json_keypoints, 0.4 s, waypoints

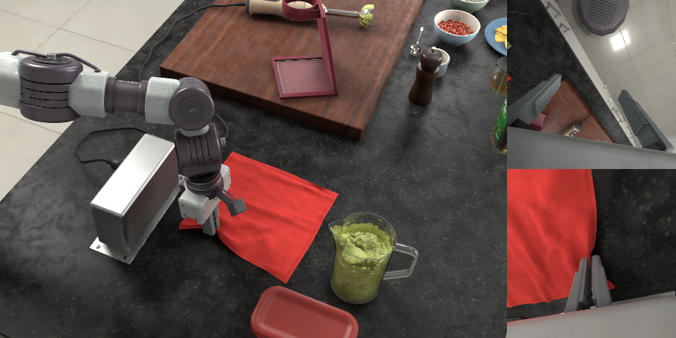R 546 -599 6, 6 -7 -100, -74 -67 0, 6. L 446 -14 317, 0 0 -100, 0 100 0, 104. Camera 325 -1323 1025, 26 62 -74, 93 -36 2
{"right": {"points": [538.6, -591.1, 125.6, 555.6, -590.4, 6.1, 536.5, -607.7, 6.1]}, "left": {"points": [446.4, -14.0, 437.4, 446.2, 48.2, 317.5, 446.3, -75.8, 317.3]}}

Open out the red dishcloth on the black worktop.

{"right": {"points": [539.4, -591.8, 124.9, 556.1, -589.9, 5.4, 536.2, -608.0, 5.3]}, "left": {"points": [446.0, -13.8, 437.3, 445.9, 48.3, 317.3, 446.0, -75.7, 317.2]}}
